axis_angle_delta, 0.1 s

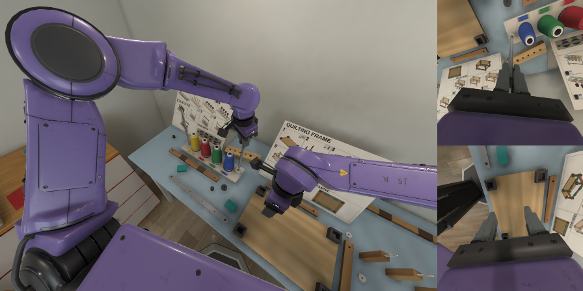R 319 -80 1031, 0 0 -100, 97 -26 0, 58. L 515 50 1061, 12 -13 -98, 71 71 0, 11. Base. Camera 123 25 1492, 61 21 -76, 32 -95 0

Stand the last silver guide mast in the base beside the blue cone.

right position: 0.0 0.0 0.0
left position: -0.1 0.1 -0.7; rotation: 0.69 0.73 -0.02 0.2; gripper: 0.0
base: 0.0 0.0 0.0
